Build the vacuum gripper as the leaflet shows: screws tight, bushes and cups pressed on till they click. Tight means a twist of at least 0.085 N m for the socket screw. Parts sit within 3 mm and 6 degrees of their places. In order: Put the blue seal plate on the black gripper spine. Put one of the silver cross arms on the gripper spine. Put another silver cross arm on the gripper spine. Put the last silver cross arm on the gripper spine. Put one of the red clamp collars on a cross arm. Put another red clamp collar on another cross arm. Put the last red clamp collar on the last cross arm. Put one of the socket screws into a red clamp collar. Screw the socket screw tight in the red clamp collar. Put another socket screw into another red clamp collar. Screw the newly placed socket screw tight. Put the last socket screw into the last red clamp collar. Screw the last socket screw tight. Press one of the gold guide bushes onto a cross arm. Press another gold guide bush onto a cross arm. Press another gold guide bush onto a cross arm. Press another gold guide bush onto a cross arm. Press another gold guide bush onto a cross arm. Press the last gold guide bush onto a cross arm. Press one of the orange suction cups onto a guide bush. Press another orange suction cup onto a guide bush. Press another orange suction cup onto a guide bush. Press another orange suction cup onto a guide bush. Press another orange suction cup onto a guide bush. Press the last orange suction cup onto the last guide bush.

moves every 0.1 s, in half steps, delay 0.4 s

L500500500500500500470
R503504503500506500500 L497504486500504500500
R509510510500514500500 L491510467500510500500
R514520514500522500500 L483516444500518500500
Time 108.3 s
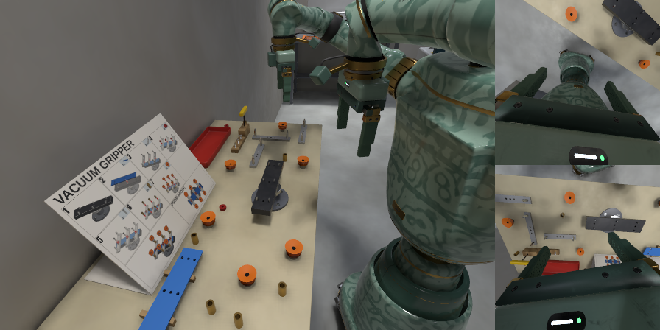C533 R526566447500600500504500400110e572528500 L551565367499600500497500600110e567508297

R518528520500530500500 L476524422500526500500
R521532525500536500500 L472528410500528500500
R520532527500536500500 L473530407500528500500
R522532527500536500500 L471530408500530500500
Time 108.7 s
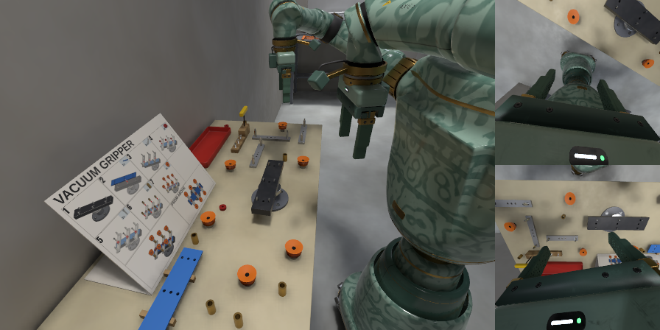C533 R527568449500600500497500400110e573529502 L549566362499600500503500600080e567510294

R522532526500536500500 L471528408498530499500
R521532525500536500500 L471528408497530501500
R521532525500536500500 L469530407499530502500
R520532527500536500500 L471530408500530500500
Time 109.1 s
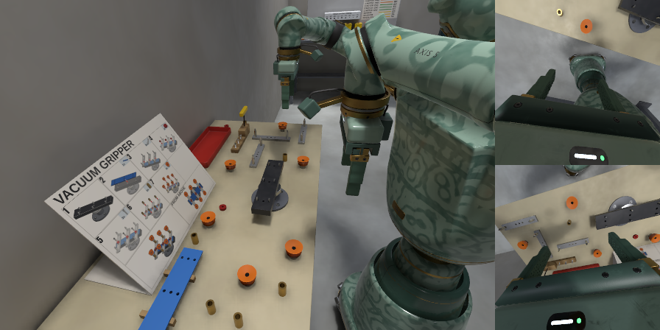C533 R531575454500600500470500405110e578535507 L543573342500600501524499597080e569521277

R522532527501536498500 L471528408497528501500
R522532526501536498500 L475524424497524501500
R521532525500538500500 L482516446500518500500
R520532527500536500500 L489508468499510502500
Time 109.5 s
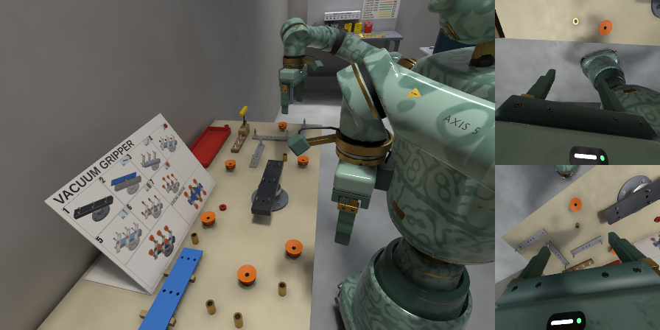C533 R536582460500600500444499417110e583541512 L537580322500600501546499589080e575534263

R520532527500534500500 L496504488
R518528522502530501500
R513520516500522500500 L502498501498500499500
R507510509500514500500
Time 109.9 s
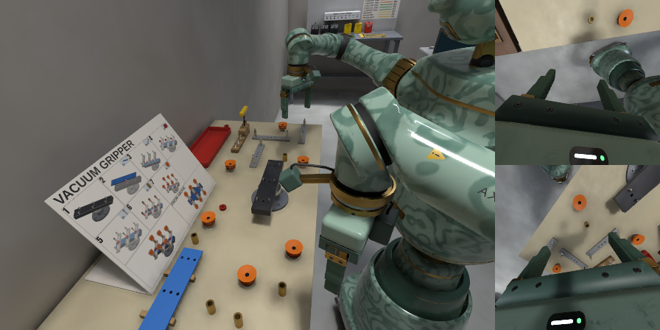C533 R540590466500600500423500436110e590548516 L532585307500600501559499580080e581543256

hold
L500500500
hold
hold
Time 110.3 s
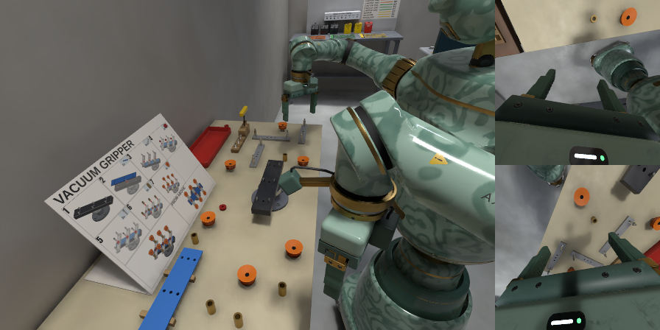C533 R543595470500600500412500453110e596552519 L532585306500600500560500580080e582543256

B501500496
B502499485
B504498471
B506497457
B508497446
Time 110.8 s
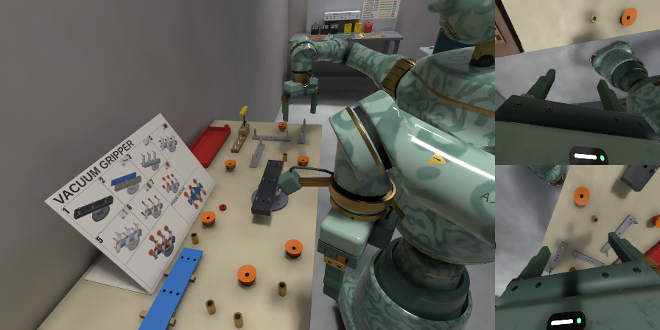C533 R544596471500600500411500454110e596553519 L531585306500600500560500580080e582543256

R502500501 B509496438
B509495432
B510496429
B510496430
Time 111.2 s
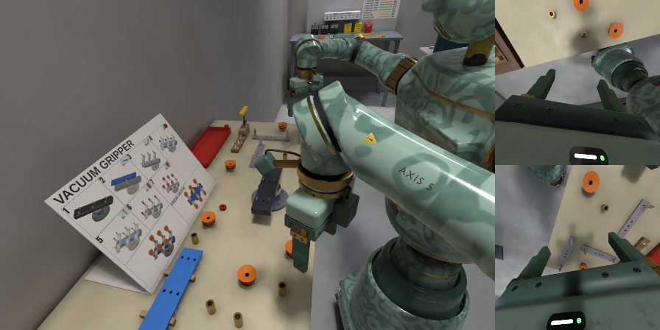C533 R551596481500600500407500464110e606553523 L522585319500600500568500573080e569543262

B509495434
B508496441
B507497452
B505498465
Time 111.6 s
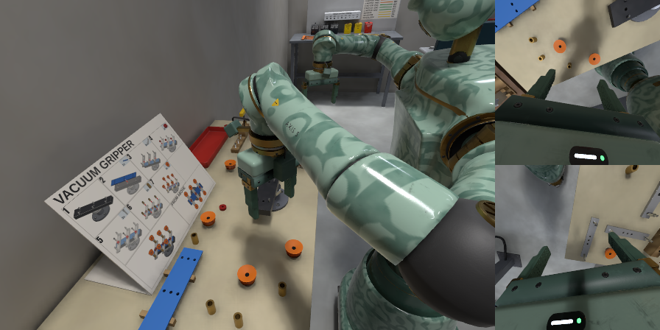C533 R569596499500600500401500484110e631553528 L506585347500600500582500557080e542543281

B503499478
hold
hold
hold
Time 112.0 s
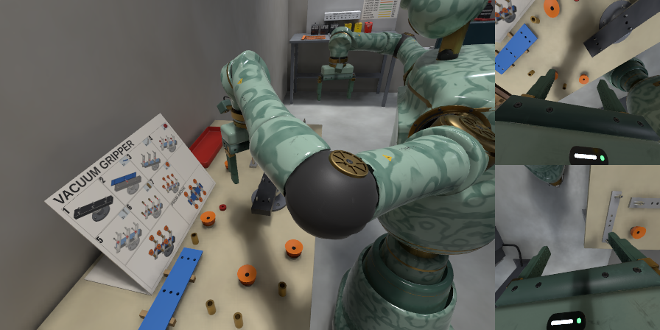C533 R586596510500600500400500501110e654553529 L499585371500600499590501543080e521543301

hold
hold
L485510484500506500500
L465524468500514500500
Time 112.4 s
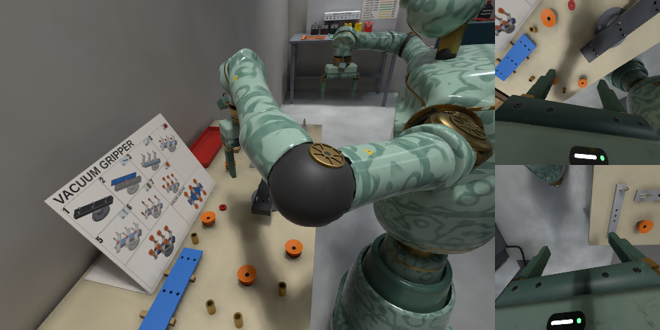C533 R589596511500600500400500504110e659553528 L498585374500600500591500540080e517543306

L448536451502522501500
L435542439502526501500
L428546435499528502500
L428548435499530502500
L428548435501530503500
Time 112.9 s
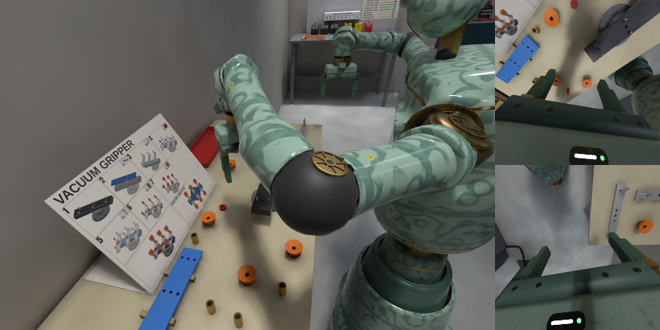C533 R589596511500600500400500503110e659553528 L494588370500600500593500536080e518546304

L429548433501528503500
L427548432499528502500
L427548434499530502500
L428548436500530504500
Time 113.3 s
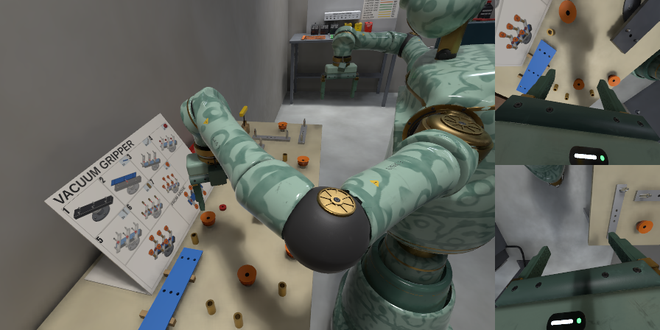C533 R589596511500600500400500503110e659553528 L479598356501600500599499515080e520554298

L432544438500528504500
L446534450499522502500
L463524467499514502500
L480512484500506504500
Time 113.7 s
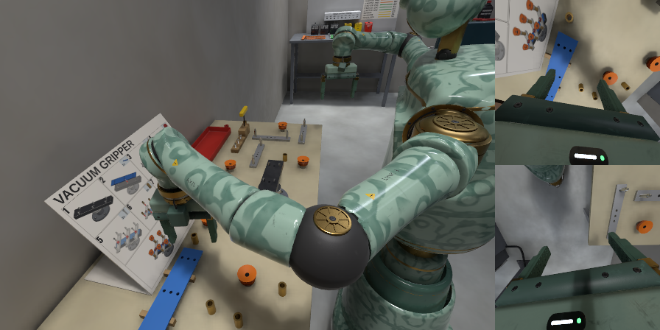C533 R589596511500600500400500503110e659553528 L464609341501600500600499492080e520559298

L493502495
L499498497499500502500
hold
hold
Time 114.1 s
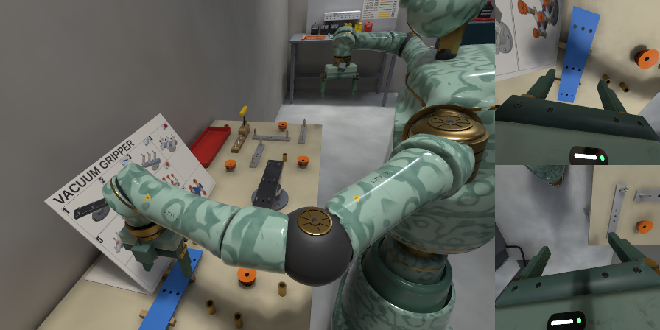C533 R589596511500600500400500503110e659553528 L452617330502600500597498476080e518563302

hold
L502498501
hold
L503512499
L503536499
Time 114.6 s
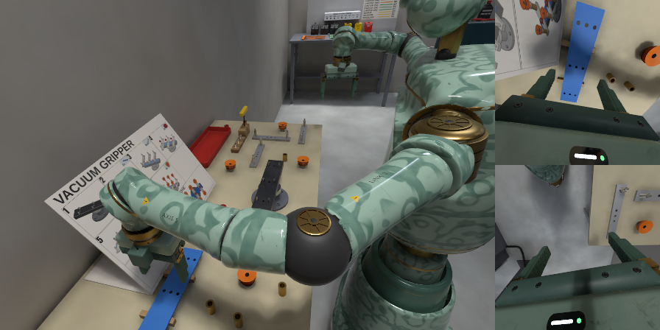C533 R589596511500600500400500503110e659553528 L451617329500600500597500475080e518563302

L503556497
L504566495e503516499
L503560497
L501542498
L500524500
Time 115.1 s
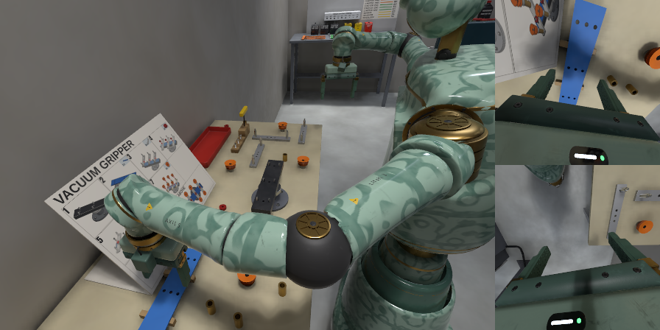C533 R589596511500600500400500503110e659553528 L451623329500600500597500475080e518565302

hold
hold
L503498499
hold
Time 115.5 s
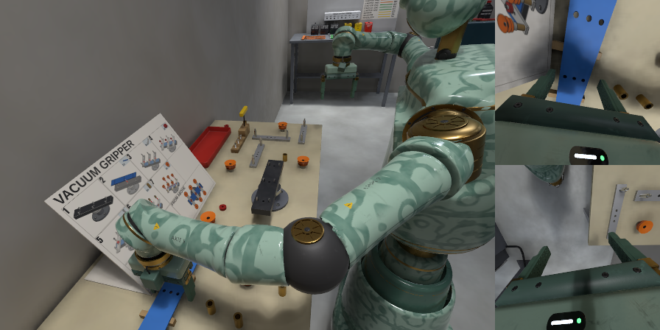C533 R589596511500600500400500503110e659553528 L452635329500600500597500475080e518568302

L500500500500502500500
hold
hold
L503498499500500500460
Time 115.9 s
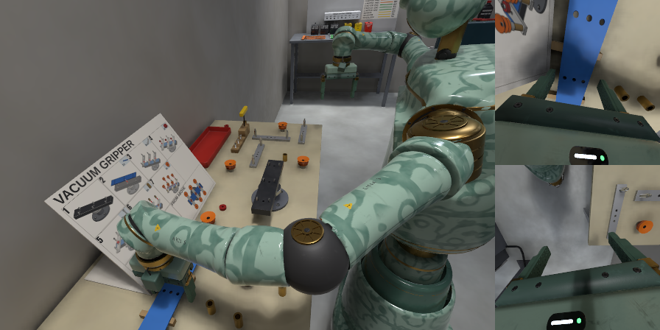C533 R589596511500600500400500503110e659553528 L452635329500600500597500475080e518569302

L503498499500500500460
L500498500500500500460
L500498500500500500490
L502486501500500500490
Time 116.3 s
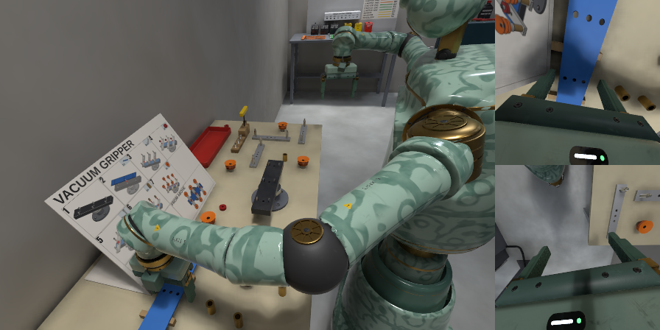C533 R589596511500600500400500503110e659553528 L452635329500600500597500474075e518569302

L504464501500500500490
L511444517
L524432543
L539436566
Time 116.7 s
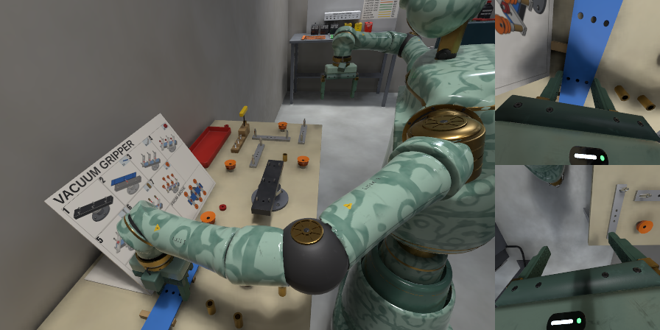C533 R589596511500600500400500503110e659553528 L452635329500600500597500474053e518569302

L547450580
L550464587
L552474590
L553480593e485486524
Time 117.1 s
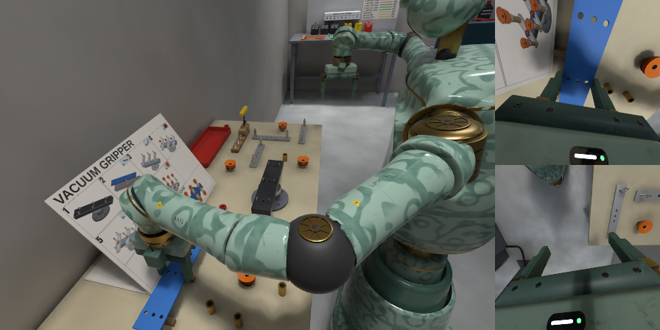C533 R589596511500600500400500503110e659553528 L455622335499600500597501474053e519565301

L553484593e479486533
L555486593501500498500e476490540
L555490593e477492545
L553492593501500498500e477490549
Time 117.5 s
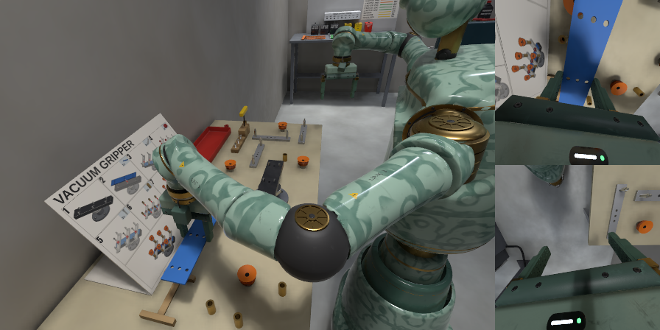C533 R589596511500600500400500503110e658553528 L466615354499600500597501474053e517562302

L553494591
L553496591
L553498593
L551498592
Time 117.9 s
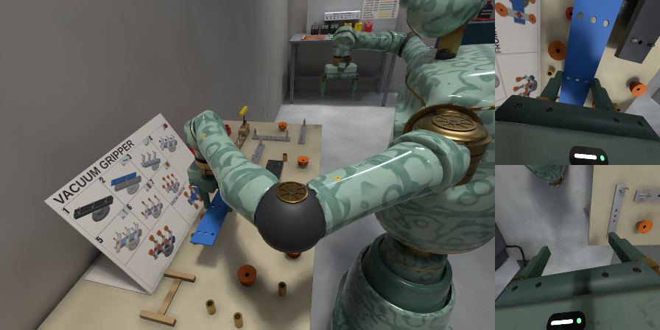C533 R589596511500600500400500503110e659553528 L477613375499600500597501474053e513560311

L552500590
L546500577
L533500555
L520500533
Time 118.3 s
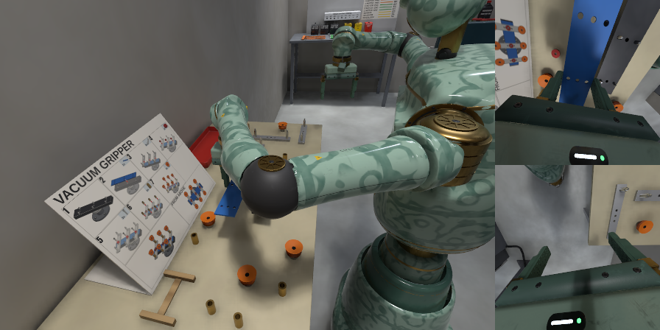C533 R589596511500600500400500503110e659553528 L489612396500600500597500474053e507558324

hold
hold
hold
hold
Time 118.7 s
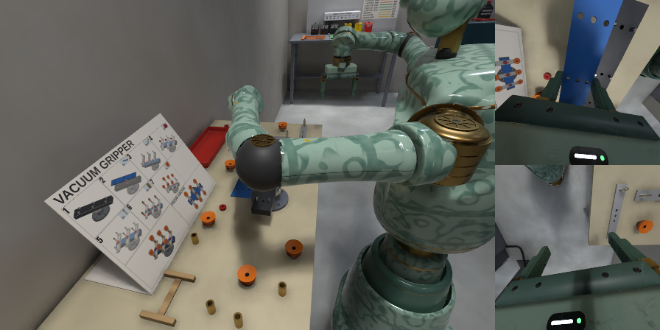C533 R589596511500600500400500503110e659553528 L497613411500600500597500474053e505557339

hold
L518504496
L538508491
L548512486
L551514485501498498500
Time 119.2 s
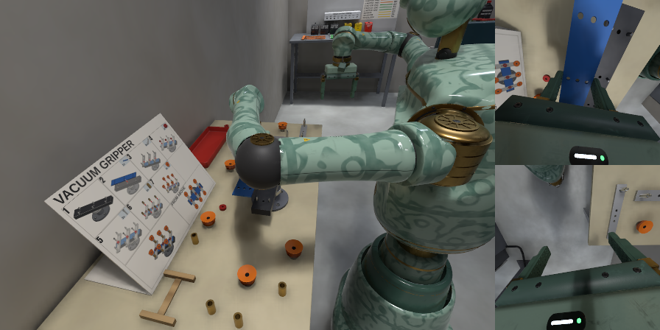C533 R589596511500600500400500503110e659553528 L497613412500600500597500474053e505557340

L539518487
L525522490
L512520496
L504516500
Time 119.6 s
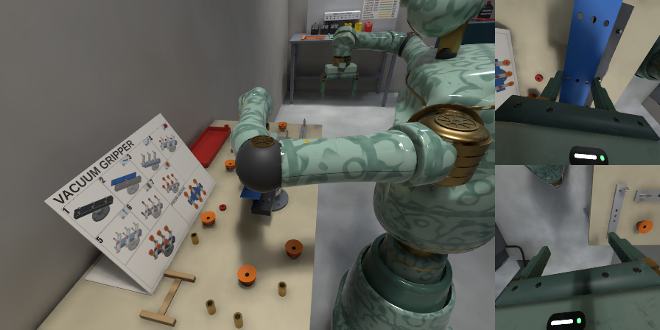C533 R589596511500600500400500503110e659553528 L504614411499600501597501474053e505557338

L503514499
L503512499
hold
L503506499
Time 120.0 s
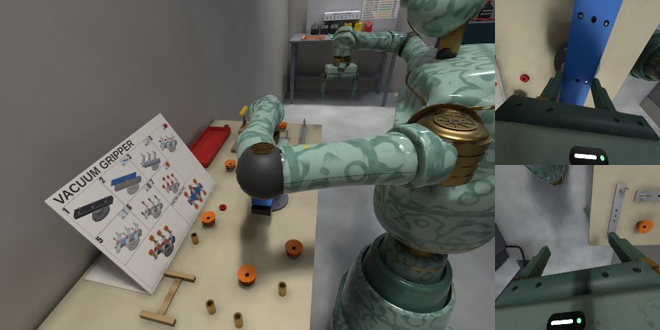C533 R589596511500600500400500503110e659553528 L510619409500600501597500475053e505560337

hold
hold
L503492499
L503476499
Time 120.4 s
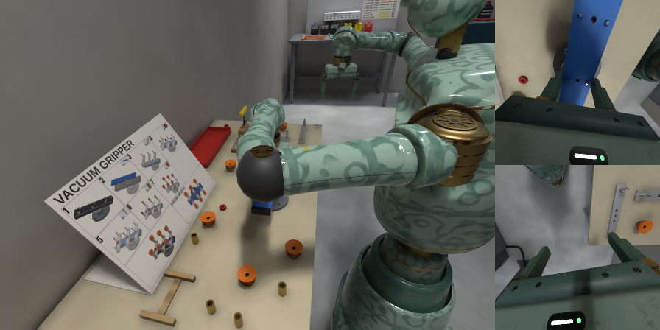C533 R589596511500600500400500503110e659553528 L510621409499600501597501475053e505561337

L500462500
L498462499
L483472504
L469484510
L460494510
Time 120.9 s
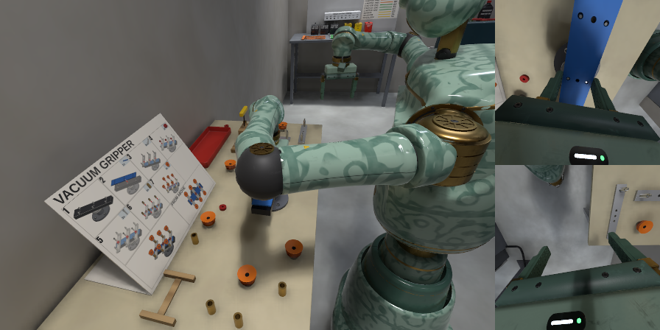C533 R589596511500600500400500503110e659553528 L510618409500600501597500475053e505559337

L457498512
L462498511499502502500
L469498510
L483498504
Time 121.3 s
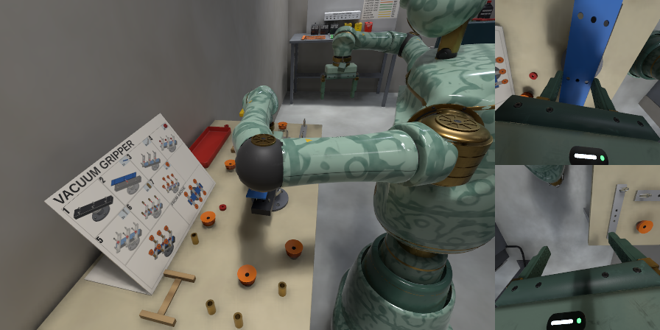C533 R589596511500600500400500503110e659553528 L505613410501600501597500475053e505556337

L496498500
hold
hold
hold
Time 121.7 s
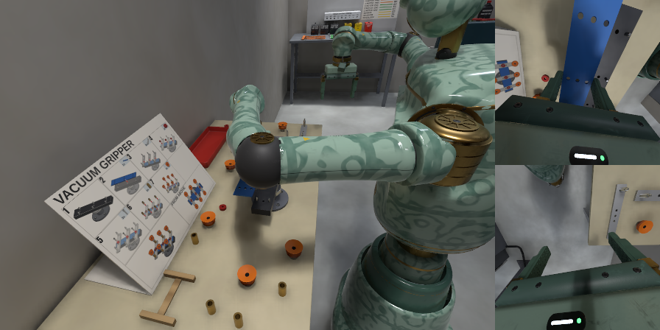C533 R589596511500600500400500503110e659553528 L498613412500600500597500474053e505557340

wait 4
L519504494
L538508489
L548510486
L551514485501498498500
L539518487
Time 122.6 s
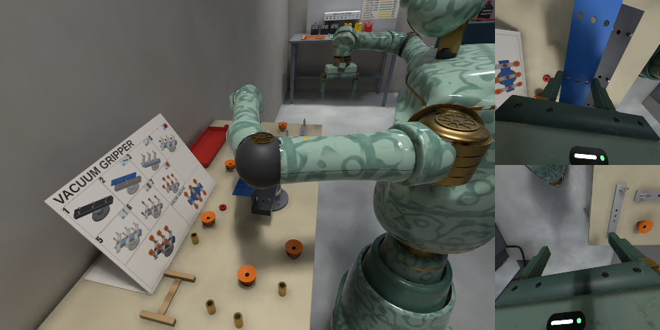C533 R589596511500600500400500503110e659553528 L498613412500600500597500474053e505557341

L524520492501500498500
L512520496
L505518498
L503514499
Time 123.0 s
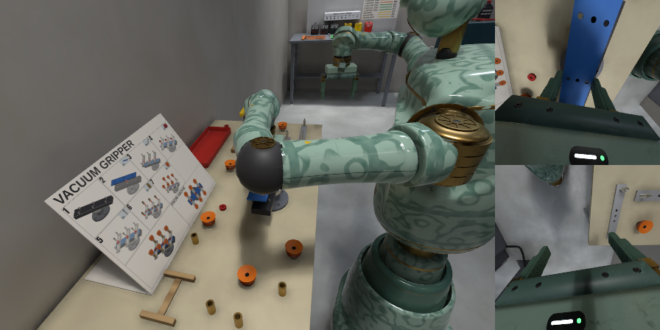C533 R589596511500600500400500503110e659553528 L508616409500600501597501475053e505557337

L502512501
hold
hold
L503504499
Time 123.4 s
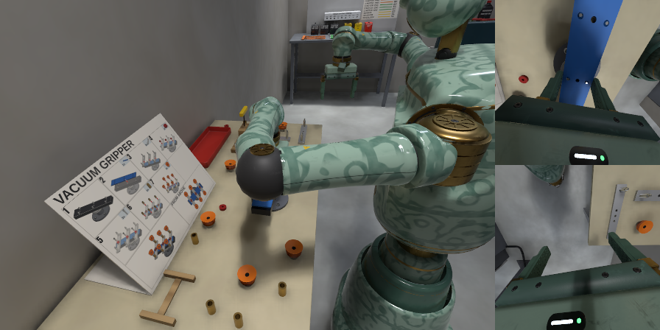C533 R589596511500600500400500503110e659553528 L510620409500600501597500474053e505560337

hold
L503502499
L503490499
L503476499
L503464499
L500462500
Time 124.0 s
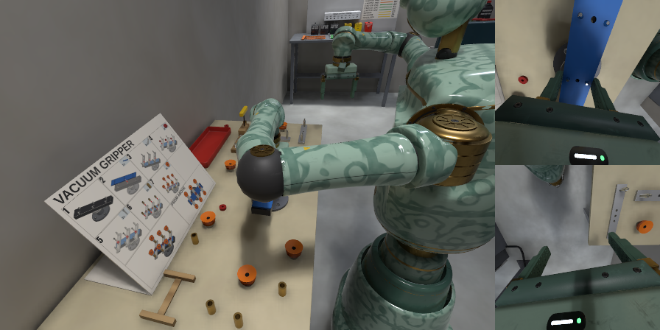C533 R589596511500600500400500503110e659553528 L510621409499600501597501475053e505560337

L483472504
L467484509
L459494512
L459496512499500502500
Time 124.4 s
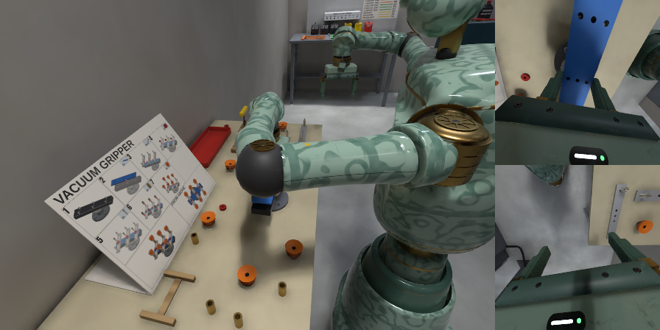C533 R589596511500600500400500503110e659553528 L510615409500600501597500475053e505558336

L462498511
L469498510499500502500
L482498504
hold
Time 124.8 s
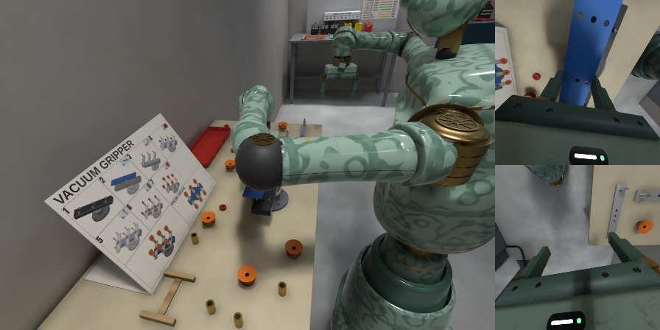C533 R589596511500600500400500503110e659553528 L503613411501600501597499475053e505556338

hold
L502500501
hold
hold
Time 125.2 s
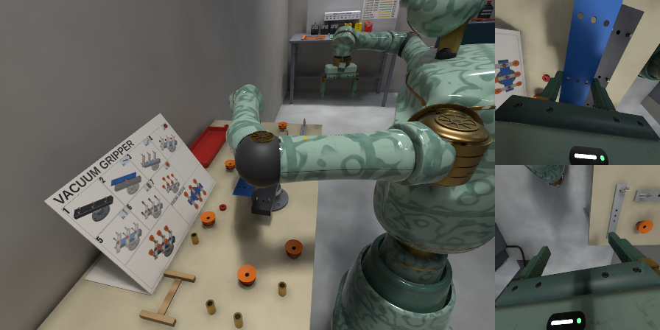C533 R589596511500600500400500503110e659553528 L497612412500600500597500475053e505556341

hold
L517502494
L537508488
L549512484502500501500
L551514483
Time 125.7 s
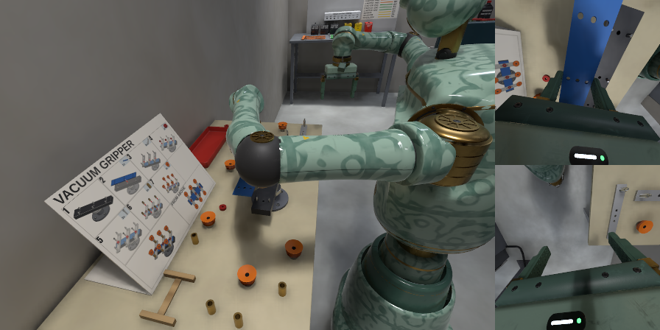C533 R589596511500600500400500503110e659553528 L498613412500600500597500475053e505556341

L539518487501502498500
L524520492
L510518495
L503516497
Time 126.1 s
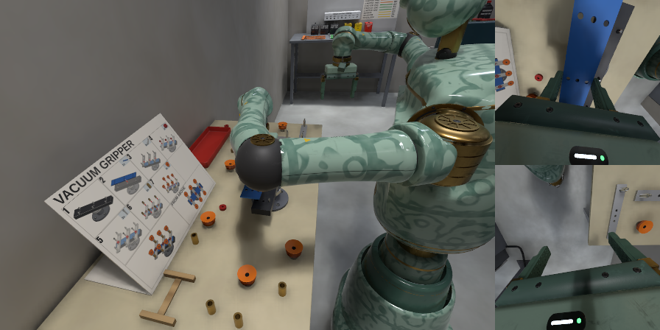C533 R589596511500600500400500503110e659553528 L504614410499600501597501475053e505557338

L501514498
L501512498
L501508498
hold
